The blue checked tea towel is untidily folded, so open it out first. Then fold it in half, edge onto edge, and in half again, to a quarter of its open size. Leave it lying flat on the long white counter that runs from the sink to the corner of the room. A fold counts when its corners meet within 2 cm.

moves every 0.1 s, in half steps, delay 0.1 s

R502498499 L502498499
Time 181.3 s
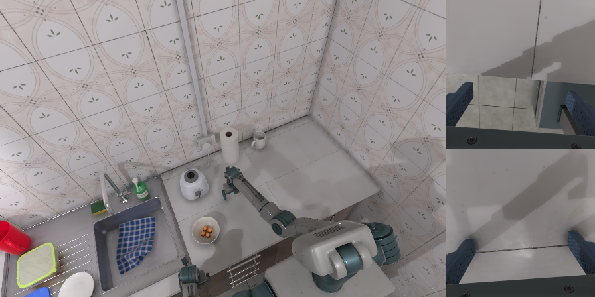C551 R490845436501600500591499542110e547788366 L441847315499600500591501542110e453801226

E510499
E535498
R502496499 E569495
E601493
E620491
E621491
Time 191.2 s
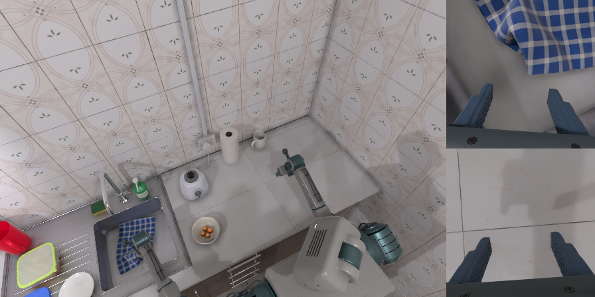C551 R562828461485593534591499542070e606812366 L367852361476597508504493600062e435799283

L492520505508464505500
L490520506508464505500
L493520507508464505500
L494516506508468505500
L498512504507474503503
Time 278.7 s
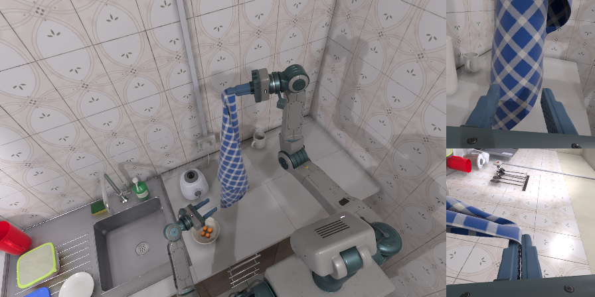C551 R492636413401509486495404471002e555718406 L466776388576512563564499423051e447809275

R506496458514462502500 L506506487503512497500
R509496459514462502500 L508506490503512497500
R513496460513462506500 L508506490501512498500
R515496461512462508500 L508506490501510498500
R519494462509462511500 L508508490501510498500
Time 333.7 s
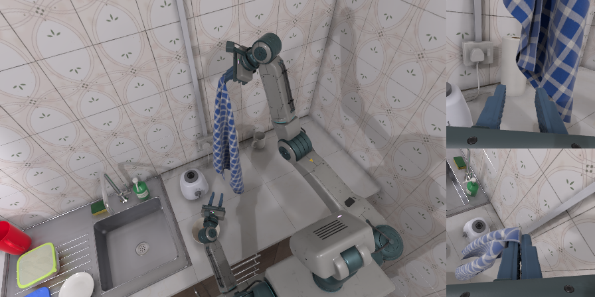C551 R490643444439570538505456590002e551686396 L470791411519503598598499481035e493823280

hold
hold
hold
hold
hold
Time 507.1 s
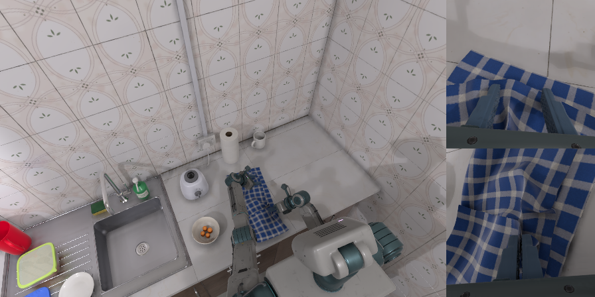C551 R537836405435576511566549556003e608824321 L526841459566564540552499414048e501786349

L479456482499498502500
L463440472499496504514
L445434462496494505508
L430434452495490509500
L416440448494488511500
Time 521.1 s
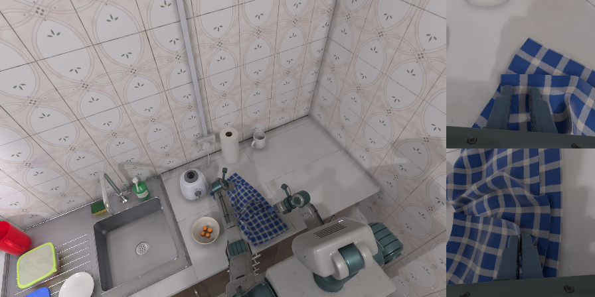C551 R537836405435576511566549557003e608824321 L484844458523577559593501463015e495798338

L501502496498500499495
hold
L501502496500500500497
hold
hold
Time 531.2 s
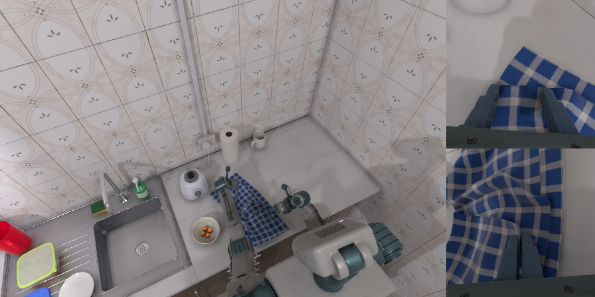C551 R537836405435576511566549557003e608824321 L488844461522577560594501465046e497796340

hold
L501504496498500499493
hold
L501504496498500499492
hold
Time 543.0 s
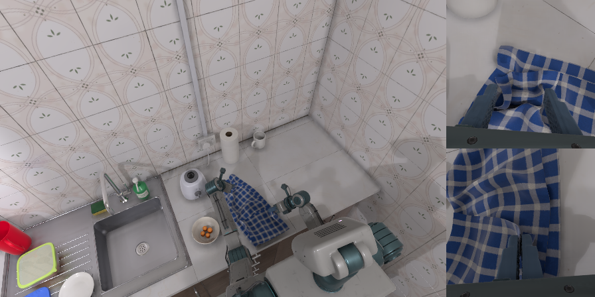C551 R537836405435576511566549556003e608824321 L483829448532576556587500450055e495802333

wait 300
R508496503502502494500
R517494506506504489500
R531492513510506482500
R543494517512508477500
R550494520514510473500
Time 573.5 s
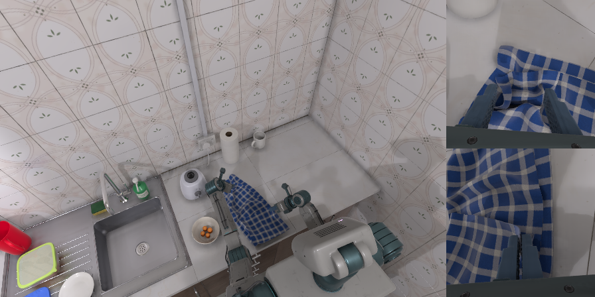C551 R540835407441579515571542557003e608824322 L483829448532576556587500450055e495802333

R554496521515512469500
R556496522515512469500
R559498520515512469500
R560502521515510469500
R565506520515510469500
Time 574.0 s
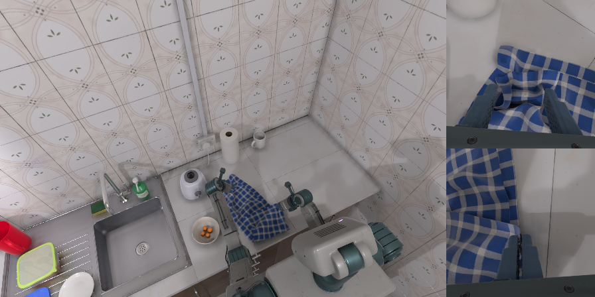C551 R551835412459587527581521554003e608824321 L483829448532576556587500450055e495802333

R567512521513510469500
R566516518512510470500
R558516516509510474500
R547514512507508479500
R531508509
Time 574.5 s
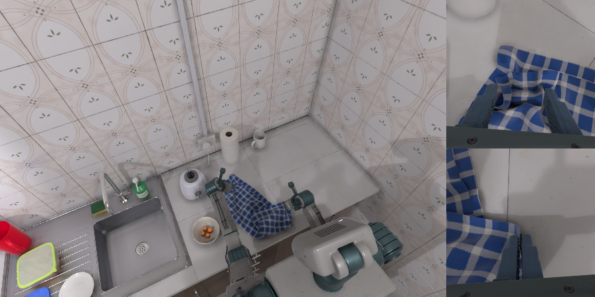C551 R563838416477591536587502550003e611824320 L483829448532576556587500450055e495802333

R518504504503502492500
hold
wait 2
R499498497
hold
hold
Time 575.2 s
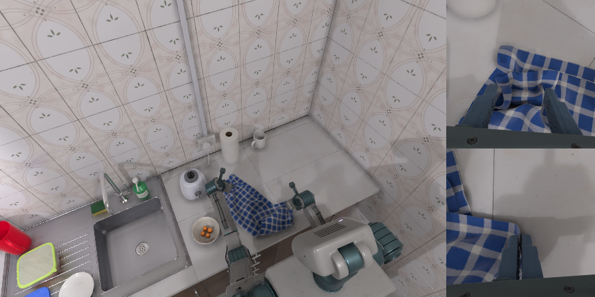C551 R565839416481591537587499549003e612824320 L483829448532576556587500450055e495802333

R499498497
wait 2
R499508497
R499516497
R499522497
R499520497
R499516497
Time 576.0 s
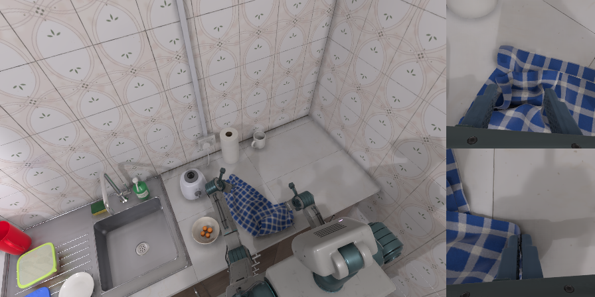C551 R565842416481591537587499549003e612824319 L483829448532576556587500450055e495802333

R499512497502500501522
hold
hold
hold
hold
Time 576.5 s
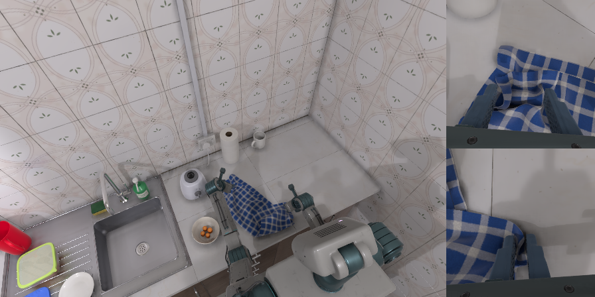C551 R564844416480591537587499549025e612824318 L483829448532576556587500450055e495802333

hold
R501498498
hold
hold
hold
R501498498500500500535
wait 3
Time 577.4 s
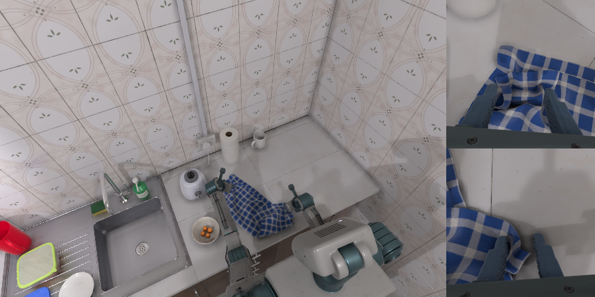C551 R565844416480591537587499549060e612824318 L483829448532576556587500450055e495802333

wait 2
R499496497
R499484497
R499468496
R502450494
R503442492
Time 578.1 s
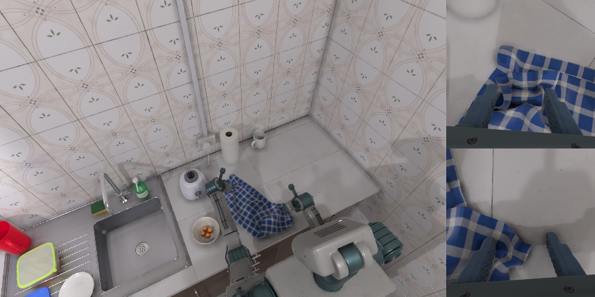C551 R565841416480591537587499549060e611824319 L483829448532576556587500450055e495802333

R503454492
hold
hold
hold
hold
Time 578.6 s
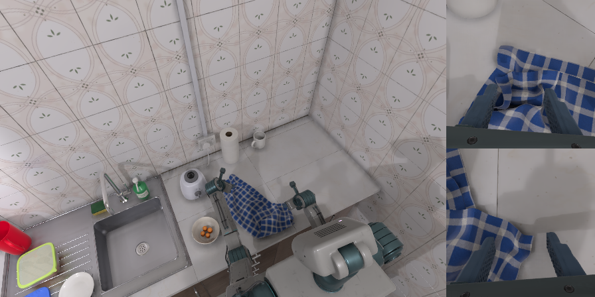C551 R565835415480591537587499549060e611824320 L483829448532576556587500450055e495802333

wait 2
R494482511500496500503
R487466525502492501497
R472446543504486501500
R460436556505480504495
R449438567507476505500
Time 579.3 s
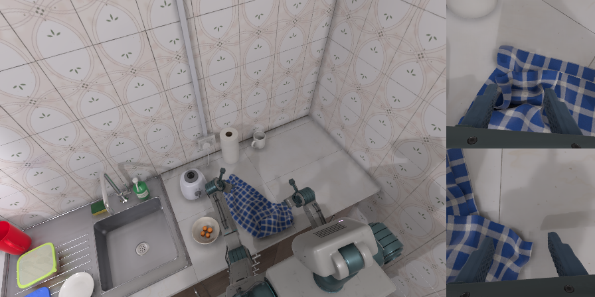C551 R562829421477590537584499554055e608823328 L483829448532576556587500450055e495802333

R445450572507476505500
R440466575507476505500
R436480575505478504500
R428488574504478506500
R421492574504480506497
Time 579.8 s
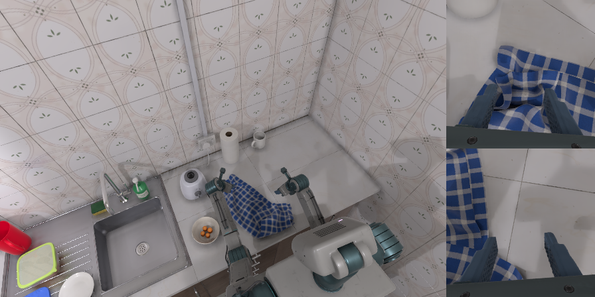C551 R551823434470588536576499566055e600820344 L483829448532576556587500450055e495802333

R416496572504480506507
R412496571505480504500
R409496568505480504500
R404494568505480504500
R398494568507480505500
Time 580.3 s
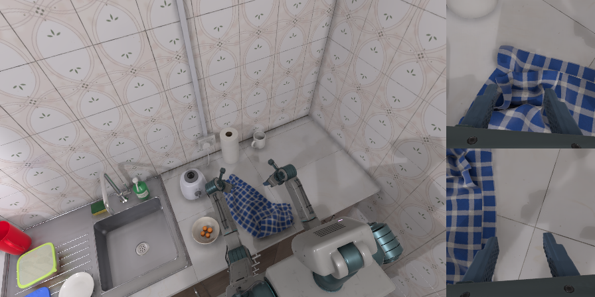C551 R533823449462586533565499576052e588814356 L483829448532576556587500450055e495802332

R395496565505480504500
R404498556505482504500
R422498543503486503503
R451498525
R475496510501496503495
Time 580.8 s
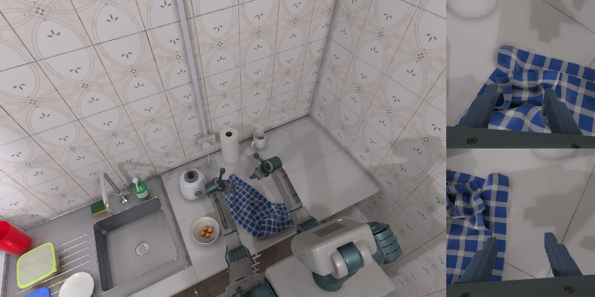C551 R516823459457585531556499583055e577807365 L483829448532576556587500450055e495802332

hold
hold
R501498498502500501505
hold
hold
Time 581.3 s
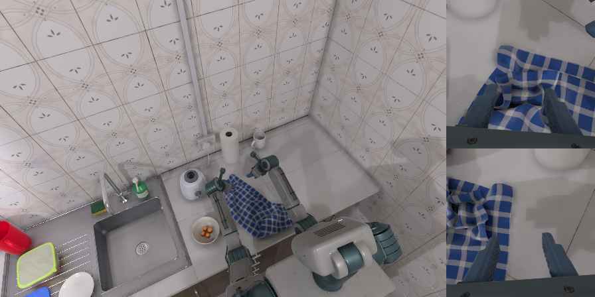C551 R514823460455584531556499583050e576806366 L483829448532576556587500450055e495803332

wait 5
R501496498
R503496499
hold
hold
hold
hold
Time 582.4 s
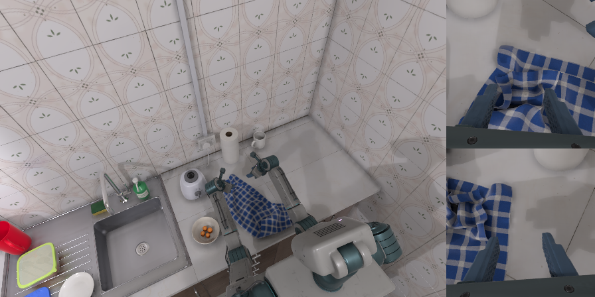C551 R515823460455584531556499583050e576806366 L483829448532576556587500450055e495802332

L500498500500496500503
L497500503500490500496
L495502509497482501500
L492504512497476501494
L492506516497472501500
L490506518497470501488
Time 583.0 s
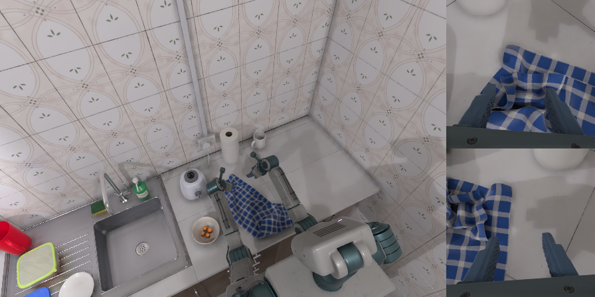C551 R515823460455584531556499583050e576806366 L482830450525577559592500462046e497802333

L490506518497468501500
L488506517497468503500
L490506516495468502500
L490506516497470501496
L491504514497474501500
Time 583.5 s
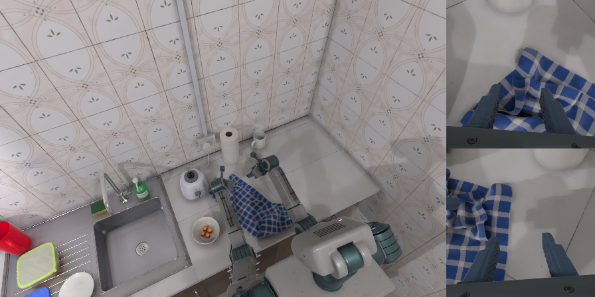C551 R515823460455584531556499583050e576806366 L480832453511579561598500482042e500801334

L492504512497478501500
L494514511
L496528511
L498536512
L501538511
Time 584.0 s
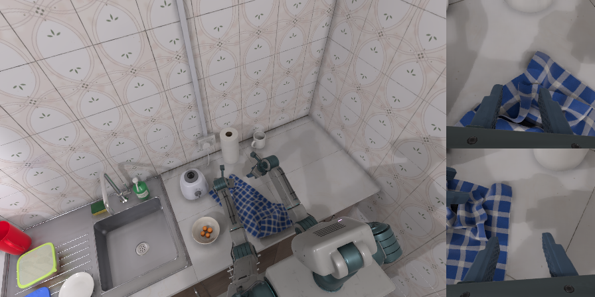C551 R515823460455584531556499583050e576806366 L479837456506580560599500489042e500800336

L501536509
L501532504
L499526502
L501520498
L501512498
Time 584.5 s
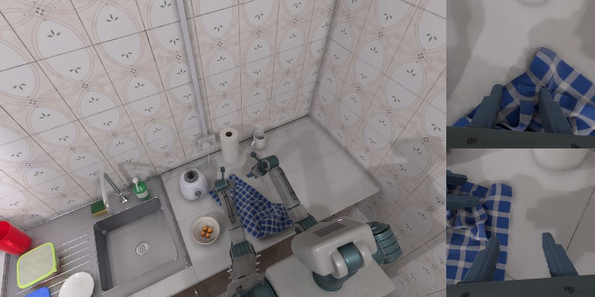C551 R515823460455584531556499583050e576806366 L479843457506580560599500489042e499799337

hold
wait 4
L499498497500500500486
hold
hold
L501496498
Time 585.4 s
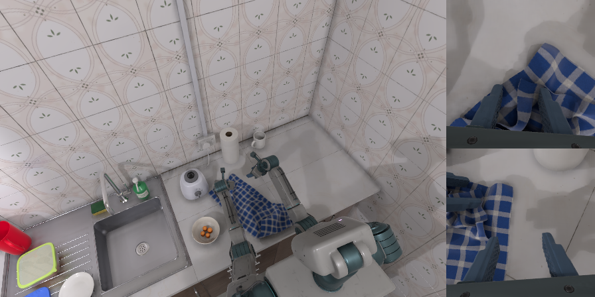C551 R515823460455584531556499583050e576806366 L479844457506580560599500489037e499799337

hold
hold
L501496498500500500486
hold
L501496498500500500493
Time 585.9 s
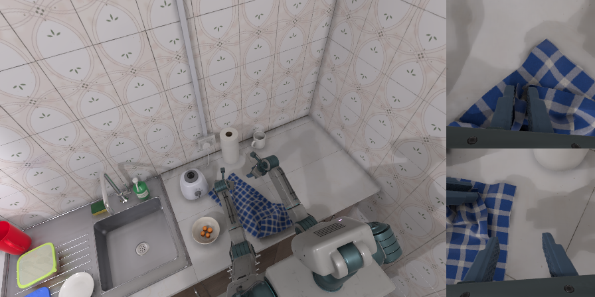C551 R515823460455584531556499583050e576806366 L479843457506580560599500489015e499799337

L501498498500500500493
L501498498502500501494
L501498498502500501494
L501498496500500500495
L499496497500500500495
L499496497500500500495
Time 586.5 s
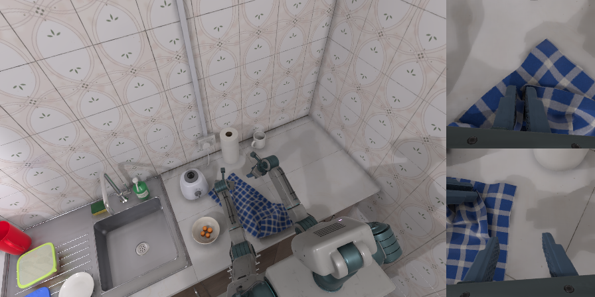C551 R515823460455584531556499583050e576806366 L479843457506579560599500489011e499799336

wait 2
L501490496
L501480496
L501466492
L498456489
L496450486500504500500
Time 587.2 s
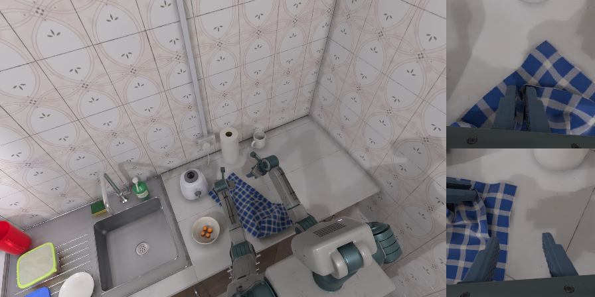C551 R515823460455584531556499583050e576806366 L479841457506579560599500489011e500800336

L493450483501506498500
L490452480503508499500
L486456474503508499500
L481458468502508501500
L479460463502508501500
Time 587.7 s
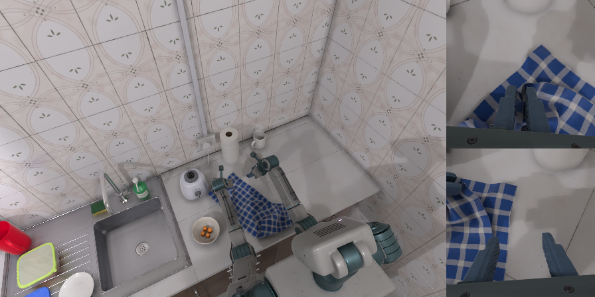C551 R515823460455584531556499583050e576806366 L476831453509579561599500485011e499801334

L481466464502508501500
L483476469
L488484479501504498500
hold
L498494495500502500500
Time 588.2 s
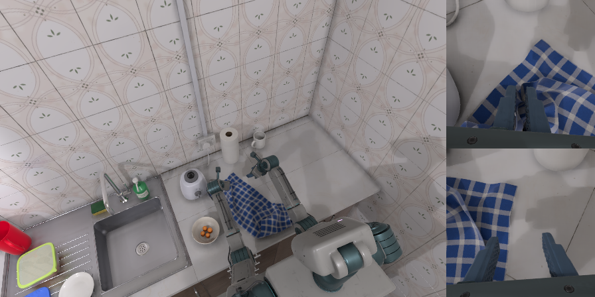C551 R515823460455584531556499583050e576806366 L474827448511578561598500482011e497804331

hold
hold
hold
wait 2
R486502504499496502500 L497496497
R473506510501492503503 L495494496
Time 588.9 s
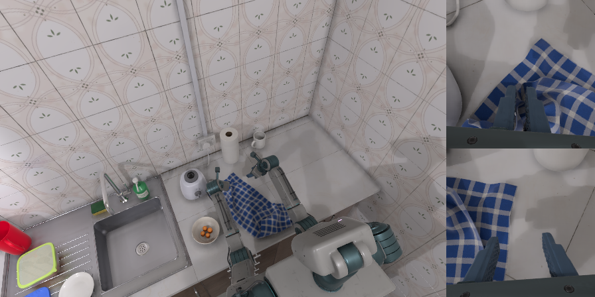C551 R514823460455584531555499583050e576806366 L473827448512578561598500481011e497804331

R454514518502484505500 L490490492500502500500
R438522525506480508500 L487486489500504500500
R431528529505476510500 L484482484
R429532528507476511495 L483480481500504500500
R429534528507476511500 L482478479500504500500
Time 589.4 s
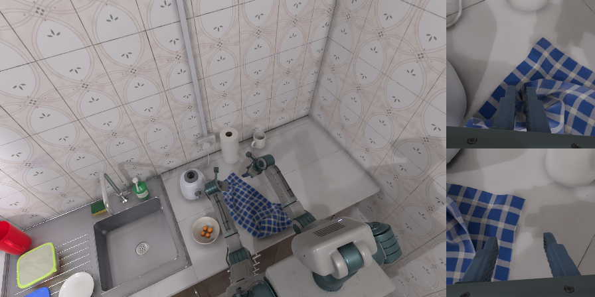C551 R505827464449581527546499589053e573802371 L471825446512578561598500480011e495804330

R430538525504476512500 L480478478500506500500
R433542523502478513505 L478476478500506500500
R436546520497480514500 L478476478500506500500
R447544518496484511500 L480478478500506500500
R459536513497488509500 L483480481
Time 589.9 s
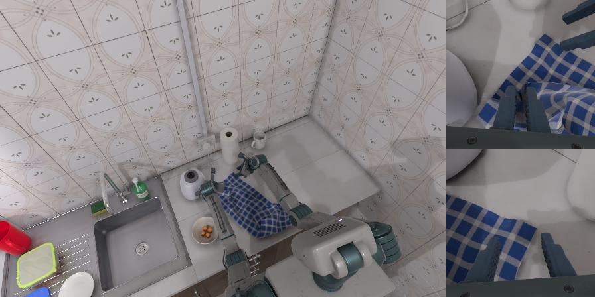C551 R490836469438576518531502595048e569793380 L467821442515578560597500476011e491805329

R477522507497492508500 L490486486500504500500
hold
hold
hold
hold
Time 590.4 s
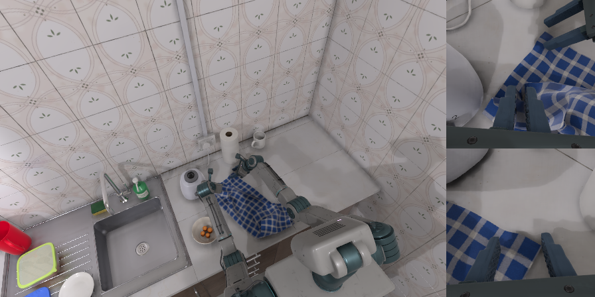C551 R487839470435574515527504596048e568789384 L466819441516578560597500474011e489805328

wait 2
R497502501
R497510503
R494514504
R495518502
R496516501
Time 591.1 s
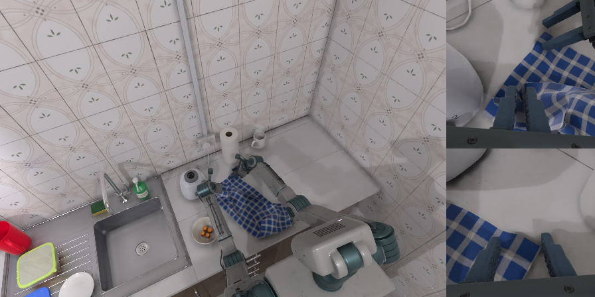C551 R486841471435574515527504596048e567787385 L466819441516578560597500474011e489805328

R498516499
hold
hold
hold
hold
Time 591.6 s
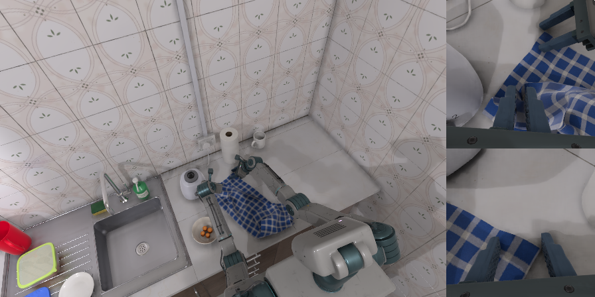C551 R486843472435574516527504596048e566786386 L466819440516578560597500474011e489805328

hold
hold
R501504496500500500493
hold
hold
hold
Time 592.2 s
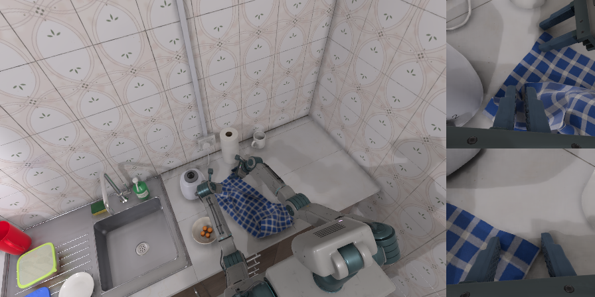C551 R486844472435574516527503596041e567786386 L466819440516578560597500474011e489805328

hold
hold
R499504496498500499492
hold
hold
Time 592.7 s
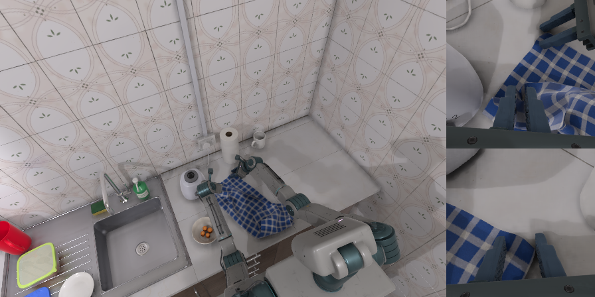C551 R486844472435574516527503596033e567786386 L466819441516578560597500474011e489805328

R498504493498500499493
hold
hold
hold
R498502493498498499493
hold
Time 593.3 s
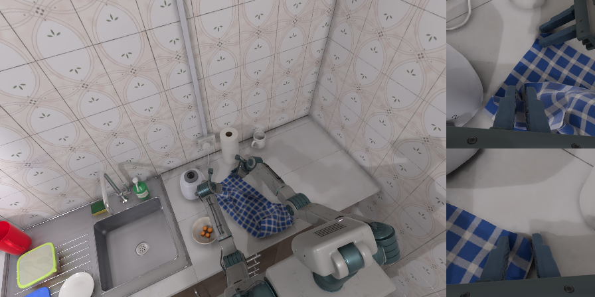C551 R486844472435574516528503596020e566786386 L466819440516578560597500474011e489805328

hold
hold
hold
R501502496500500500493
hold
